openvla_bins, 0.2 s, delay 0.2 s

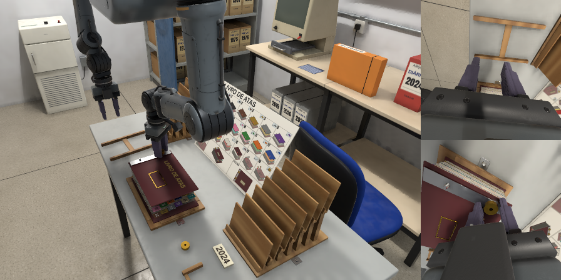R -179 39 1118, 1 82 57, 37 -53 77, 33. L -397 -102 1229, 7 89 45, 88 -27 40, 41. Base. Camera 773, 0 -82 -57

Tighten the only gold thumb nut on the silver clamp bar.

128 128 128 128 54 76 90 128 128 128 128 128 128 112 128 128 128
